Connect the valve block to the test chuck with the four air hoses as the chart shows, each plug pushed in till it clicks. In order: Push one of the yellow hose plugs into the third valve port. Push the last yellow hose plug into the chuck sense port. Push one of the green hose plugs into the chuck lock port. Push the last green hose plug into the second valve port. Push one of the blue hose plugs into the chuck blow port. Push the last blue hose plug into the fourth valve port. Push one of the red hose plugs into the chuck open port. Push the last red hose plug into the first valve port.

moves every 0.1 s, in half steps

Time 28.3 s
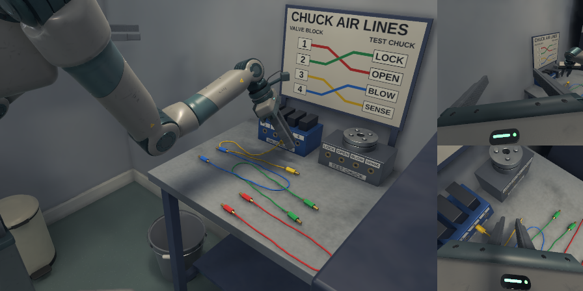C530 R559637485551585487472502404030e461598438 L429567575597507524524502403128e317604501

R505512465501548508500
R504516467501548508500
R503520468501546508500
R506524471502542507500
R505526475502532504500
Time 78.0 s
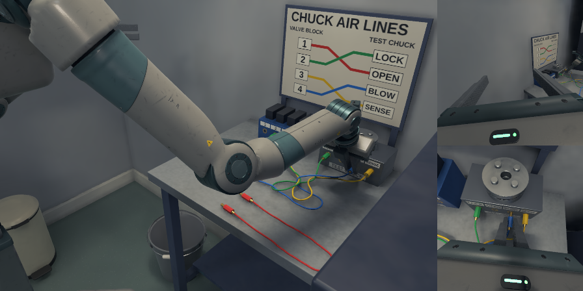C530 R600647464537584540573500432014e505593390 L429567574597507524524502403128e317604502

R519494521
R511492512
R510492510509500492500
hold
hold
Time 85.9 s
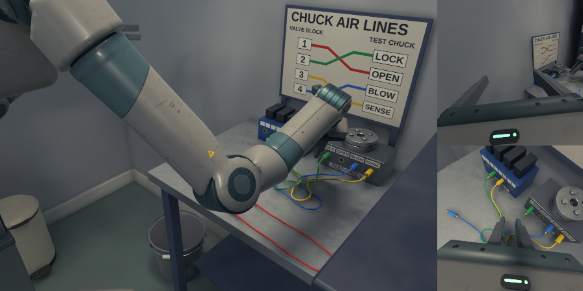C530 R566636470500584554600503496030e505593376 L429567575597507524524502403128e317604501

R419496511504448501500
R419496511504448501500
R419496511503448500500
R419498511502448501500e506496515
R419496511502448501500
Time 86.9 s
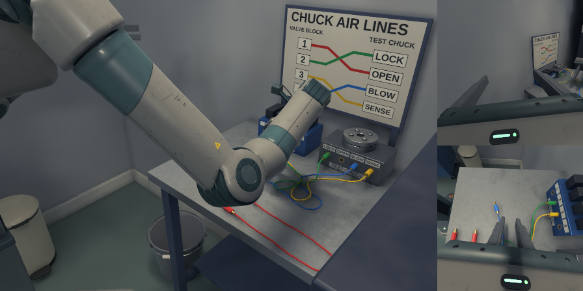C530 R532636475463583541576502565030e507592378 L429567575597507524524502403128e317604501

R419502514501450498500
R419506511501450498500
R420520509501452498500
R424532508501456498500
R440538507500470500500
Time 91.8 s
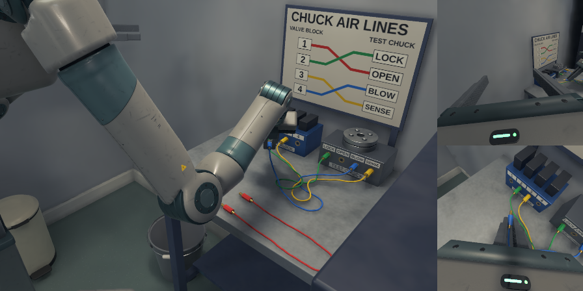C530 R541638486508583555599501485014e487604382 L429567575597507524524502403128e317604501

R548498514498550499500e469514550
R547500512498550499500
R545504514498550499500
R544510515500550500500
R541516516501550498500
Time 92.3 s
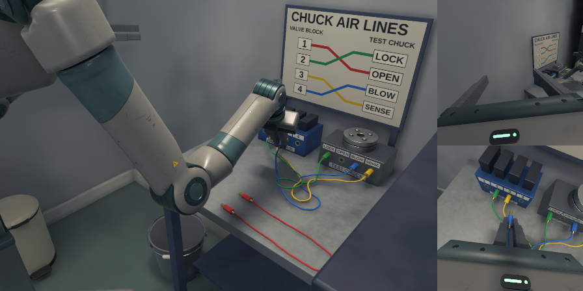C530 R551639489526583548587501451014e481607393 L429567575597507524524502403128e317604501

R536526519501548498500
R532534521498542499500
R531534528498530499500
R530530533
R527518530
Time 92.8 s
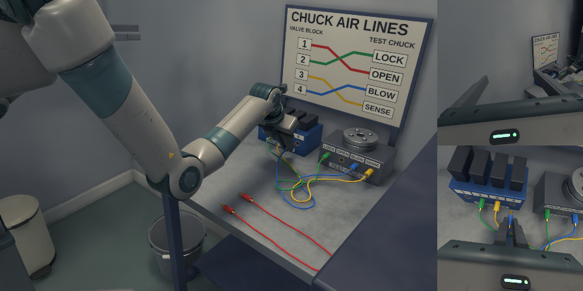C530 R558646495537584540574500432014e477607404 L429567575597507524524502403128e317604501

R520508519
R512500510
hold
R500498500
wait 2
R500498500
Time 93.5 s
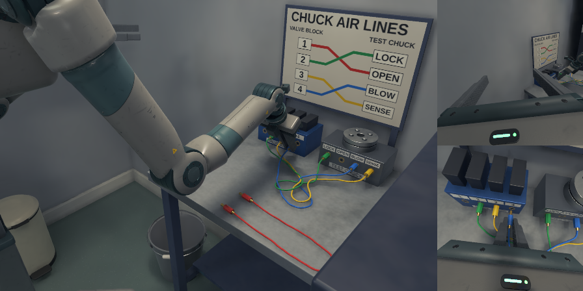C530 R560646497537583540573500432014e479605407 L429567575597507524524502403128e317604501

R502496501
R503496503
R506496502
R506498502
R506498502
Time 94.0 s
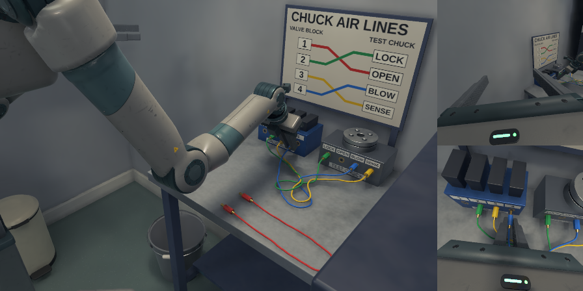C530 R561646498537583540573500432014e480605408 L429567575597507524524502403128e317604501

R505498504
R506498505
R506498505
R506498505
hold
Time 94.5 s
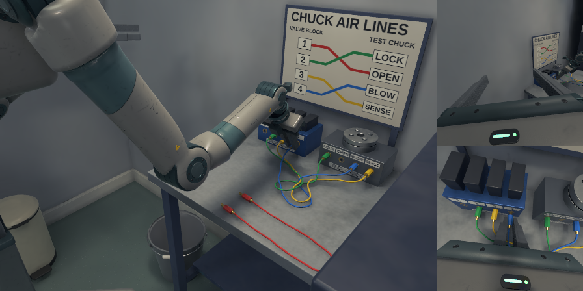C530 R562646499537584540573500432014e481604409 L429567575597507524524502403128e317604501

R503498503
hold
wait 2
R505498504
R508498506
R511498512
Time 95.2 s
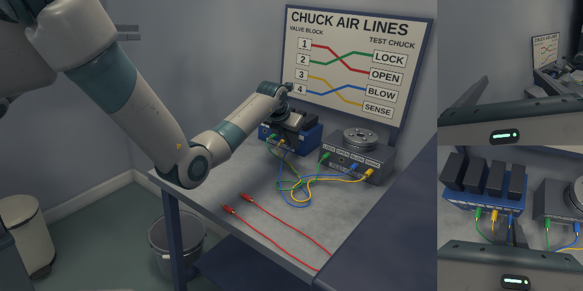C530 R563646500537584540573500432014e481604410 L429567575597507524524502403128e317604501

R513498513
R516498515
R519498518
R519498518
R513498513
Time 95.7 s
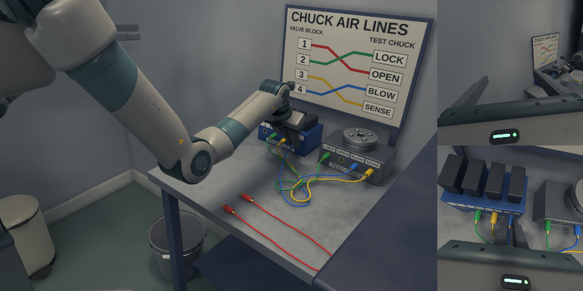C530 R564646501536585539573500432014e483602412 L429567575597507524524502403128e317604501

R505498504
R497498495
R495498493
hold
hold
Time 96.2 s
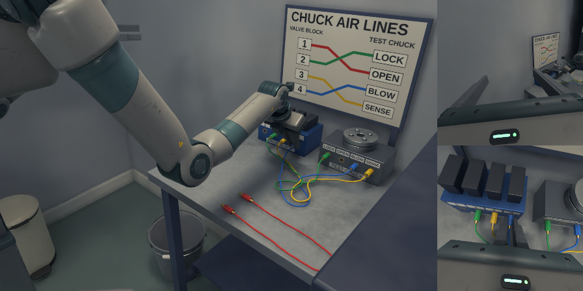C530 R564646501538583540573500432014e482603411 L430567575597507524524502403128e317604501

hold
hold
hold
R497496497
R500496500500500500516
hold
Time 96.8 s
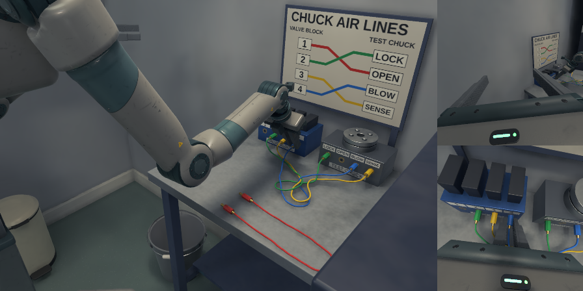C530 R564646501538583540573500432029e482603411 L429567575597507524524502403128e317604501

hold
hold
R500496497
R495480491
R488462483
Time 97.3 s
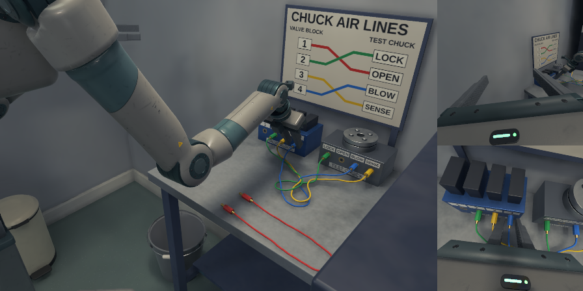C530 R564645501538583540573500432030e482603411 L429567575597507524524502403128e317604501

R477452468500490500500
R469450456500478500500
R462460446500466500500
R458474437499458502500
R457486436500452503500
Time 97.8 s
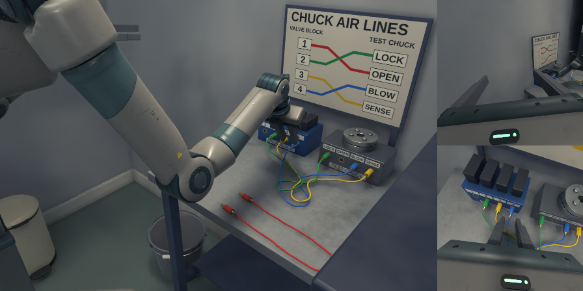C530 R557637492530584546585499447030e483605400 L429567575597507524524502403128e317604501

R455492438500450503500
R455496438500450503500
R453498438500450500500e520494418
R451498437500450500500e519490420
R451496437500448500500e521486424
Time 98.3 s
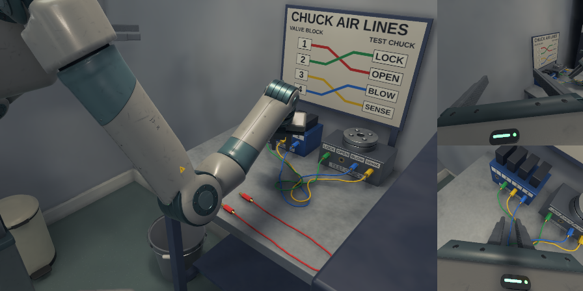C530 R547636479512584553598499479030e487605382 L429567575597507524524502403128e317604501

R452496435499450502500
R452498435499450502500
R454498436499450502500
R455498438499450502500
R455498438499450502500
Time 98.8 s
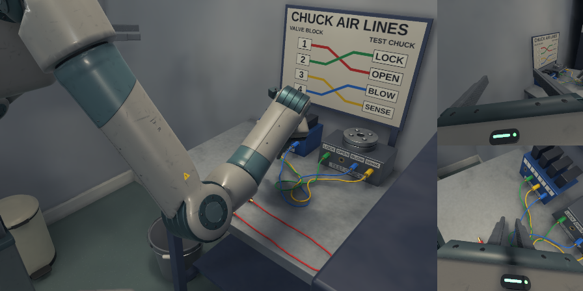C530 R538636466492584553599500515030e492601366 L429567575597507524524502403128e317604501

R455496438499450502500
R453498438500450500500e518478453
R453500438500450500500e516478459
R454506439500450500500e513480462
R454512439499450502500
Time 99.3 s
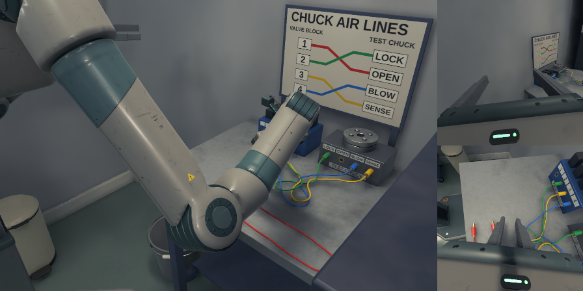C530 R529636454475585547588500548030e495596356 L429567575597507524524502403128e317604501

R454524442499454502500
R459532446499460502500
R466538459500472500500
R476536470500484500500
R484528482500492500500
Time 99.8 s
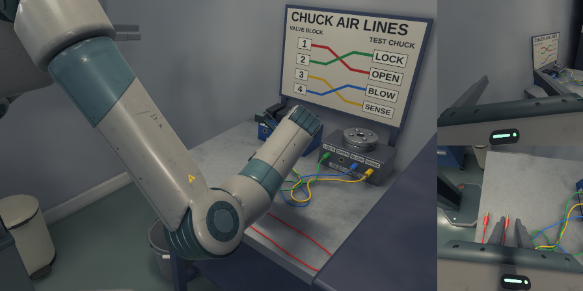C530 R522643445465585540574500567030e496593350 L429567575597507524524502403128e317604501

R492516488
R495508493
hold
hold
hold
R494516498
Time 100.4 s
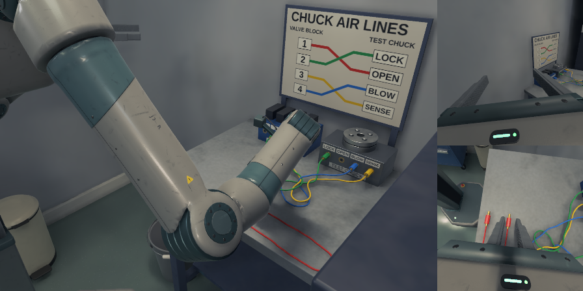C530 R521645444464585539574500567030e495593349 L429567575597507524524502403128e317604501

R491534495
R491546495
R494546498
R497538500
R497528500
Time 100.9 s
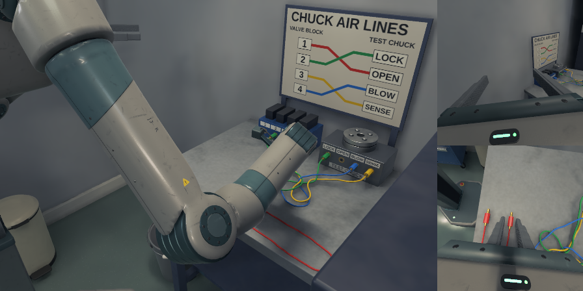C530 R520653443464585539574501568030e493595350 L429567575597507524524502403128e317604501

R498516499
hold
R498502499
hold
R498498499500500500470
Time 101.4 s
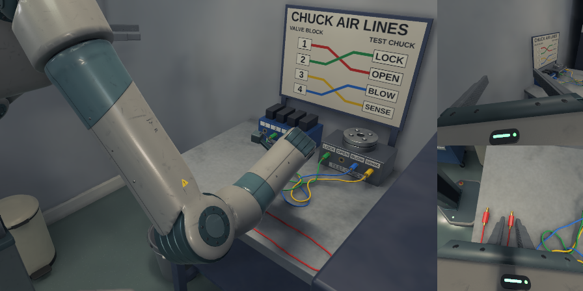C530 R520655443464585539574500567030e492596350 L429567575597507524524502403128e317604501

hold
R498498499
hold
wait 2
R502478501e502502504
R503458503500504500500
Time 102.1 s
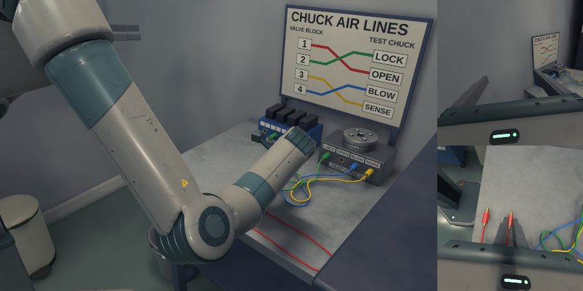C530 R520654443464585539574500567014e492596350 L429567575597507524524502403128e317604501

R510434503500514500500
R516422505500524500500
R528422507500536500500
R544430510500542500500
R558450514500548500500
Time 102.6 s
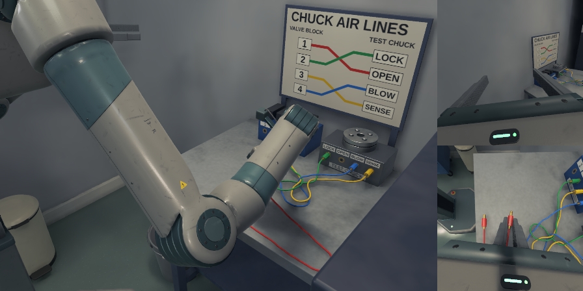C530 R526640445473585545586500550014e493594347 L429567575597507524524502403128e317604501

R569468520500548500500e496508520
R576482524500550500500e494514529
R581490525501550498500
R582496523501550498500
R582500523501550498500
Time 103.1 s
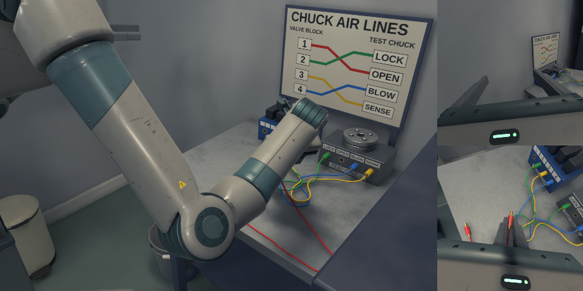C530 R542637450490585552599501517014e492596352 L429567575597507524524502403128e317604501

R580500522500550500500
R582500523500550500500
R581496525500550497500
R581498525500550497500e500514557
R579496523500550497500e501514562
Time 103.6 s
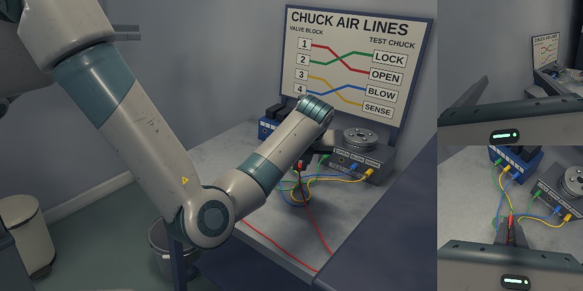C530 R559637455509585552598501482014e493599361 L429567575597507524524502403128e317604501

R579498523500550500500
R579500523500550500500
R581500525498550499500
R579504526500550497500
R578512528500548497500
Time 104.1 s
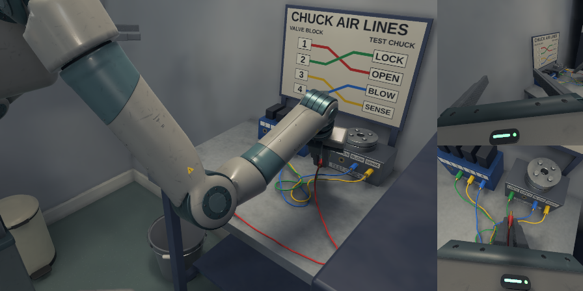C530 R576638461526585546586501449014e494600375 L429567575597507524524502403128e317604501

R567528532500544497500
R557540534498538499500
R545542537500526500500
R537534533
R527520527
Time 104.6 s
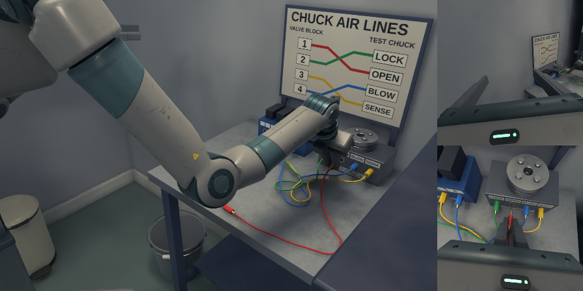C530 R587645468535585539573501432014e496600389 L429567575597507524524502403128e317604501

R518508520
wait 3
R500498500
hold
hold
R502496501
